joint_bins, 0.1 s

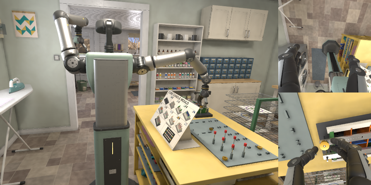R joints 46 117 -92 72 -51 30 63, 93 -822 949, 2 0 -100, 99 -11 2, 34, tips 0 -27 145, 23 25 146, 0 25 146, -23 100 132. L joints 161 17 -145 85 -84 66 -143, 509 226 1363, 0 0 -100, 0 -100 0, 126, tips 0 76 145, 23 -74 147, 0 -74 147, -23 -74 147. Torso joints 785. Base. Camera -1123 62 1432, 94 -23 -26, -23 -97 3

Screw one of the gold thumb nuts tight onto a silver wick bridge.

116 128 131 130 137 133 93 69 128 128 128 128 128 128 128 128 128 128 128 128 128 128 128 128 128 128 128 255 128 128 128 128 128 128 128 128 128 128 128 128 128 128 128 128
